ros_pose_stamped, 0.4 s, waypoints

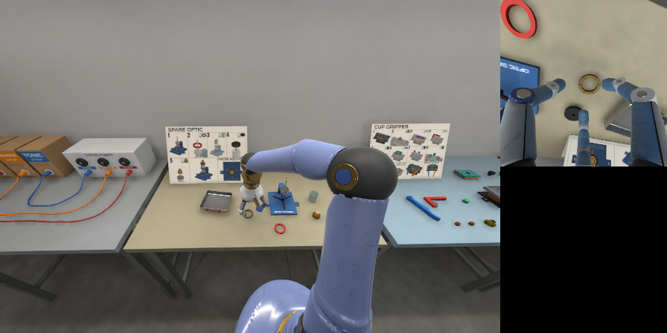R 475 133 907, 6 1 -100, 24 97 2, 63, tips 0 -40 147, 35 20 146, -34 20 147. Base. Camera 26 149 1492, 78 -2 -63, -3 -100 0
pose: {position: {x: 0.4755, y: 0.1330, z: 0.9065}, orientation: {x: 0.119, y: 0.992, z: 0.006, w: 0.030}}
gripper: {position: 0.0632}
thumb: {thumb_x: 0.0000, thumb_y: -0.0396, thumb_z: 0.1469}
index: {index_x: 0.0347, index_y: 0.0196, index_z: 0.1463}
middle: {middle_x: -0.0340, middle_y: 0.0197, middle_z: 0.1466}
base: {forward: 0.0000, left: 0.0000, turn_left: 0.000}

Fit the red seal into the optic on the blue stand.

pose: {position: {x: 0.4344, y: 0.0596, z: 0.9407}, orientation: {x: 0.046, y: 0.992, z: 0.014, w: 0.121}}
gripper: {position: 0.0593}
thumb: {thumb_x: 0.0000, thumb_y: -0.0375, thumb_z: 0.1470}
index: {index_x: 0.0325, index_y: 0.0185, index_z: 0.1464}
middle: {middle_x: -0.0333, middle_y: 0.0187, middle_z: 0.1466}
